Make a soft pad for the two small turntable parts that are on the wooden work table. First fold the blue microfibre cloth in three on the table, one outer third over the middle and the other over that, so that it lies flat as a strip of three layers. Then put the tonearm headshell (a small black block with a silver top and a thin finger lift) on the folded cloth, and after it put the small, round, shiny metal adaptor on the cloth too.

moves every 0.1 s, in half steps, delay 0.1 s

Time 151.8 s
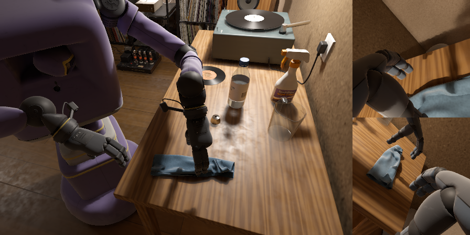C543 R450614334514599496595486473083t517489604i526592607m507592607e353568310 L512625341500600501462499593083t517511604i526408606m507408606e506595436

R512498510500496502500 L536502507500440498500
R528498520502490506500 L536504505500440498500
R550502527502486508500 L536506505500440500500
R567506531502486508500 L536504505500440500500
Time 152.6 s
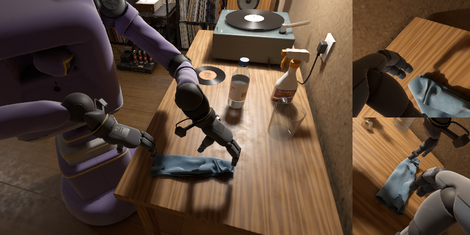C543 R473619343505600499599495488083t517489604i526592607m507592607e377568322 L528627343500600500404500529083t517511604i526408606m507408606e500600425

R572524523500490506500e571522571 L526502506500454498500
R570520521500492504500 L516500504500472498500
R554514517500494502500 L506500502500486500500
R534508509500496502500
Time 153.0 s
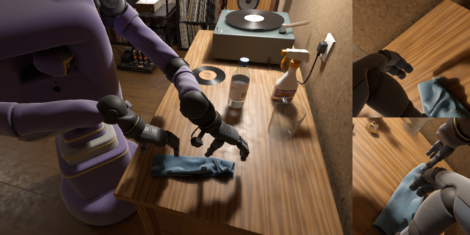C543 R487624348501600500600499495083t517489604i526592607m507592607e391571337 L533628344500600500400500504083t517511604i526408606m507408606e498599419

R514502504
hold
hold
hold
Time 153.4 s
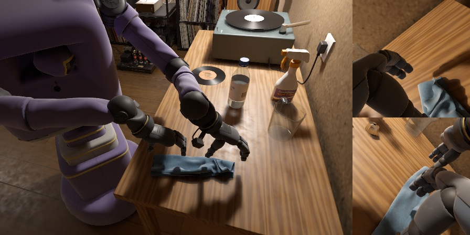C543 R490625348500600500600500495083t517489604i526592607m507592607e393571341 L533628344500600500400500504083t517511604i526408606m507408606e498599419

hold
R496510500 L490506502500500494500
R496522500 L482516504500500488500
R496532502498498500500 L482526504500500490500
R496534502 L488528502500500494500
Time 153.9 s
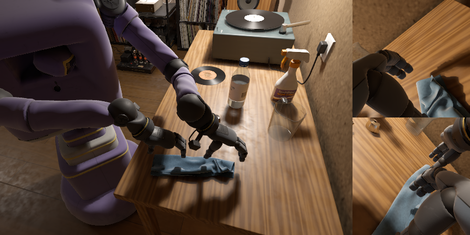C543 R490628348500600500600500496083t517489604i526592607m507592607e393573342 L531631344505600500400505504083t517511604i526408606m507408606e496602421

R496528502 L494524500500500496500
R496516500500500498500 L496516500
R496506502 L498506502
hold
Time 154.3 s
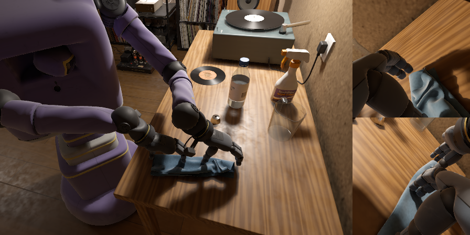C543 R490634348500600500600500496083t517489604i526592607m507592607e393576344 L530636344507600500400507504083t517511604i526408606m507408606e495603421

hold
hold
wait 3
R494496502
hold
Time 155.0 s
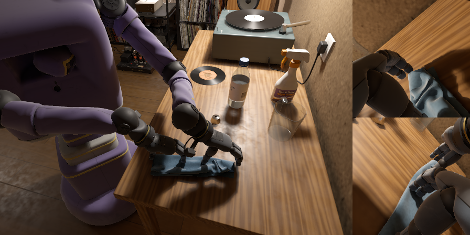C543 R490634348500600500600500496083t517489604i526592607m507592607e393576344 L530636345507600500400507504083t517511604i526408606m507408606e495603421

R496496500
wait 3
L496498500
R496498502
R496500502 L498500500
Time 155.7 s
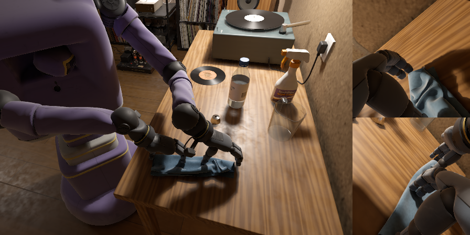C543 R489634348500600500600500496083t517489604i526592607m507592607e393576344 L530637344507600500400507504083t517511604i526408606m507408606e495603421

L498500502
R496500502 L498500502
L498500502
hold
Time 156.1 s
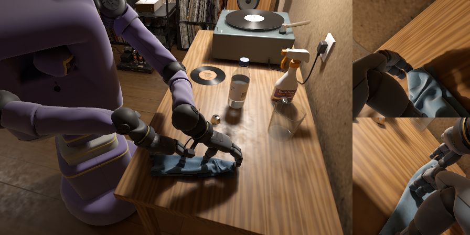C543 R489635348500600500600500496083t517489604i526592607m507592607e393576344 L530637345507600500400507504083t517511604i526408606m507408606e495603421

R496498500
hold
hold
R496498502
R496502502
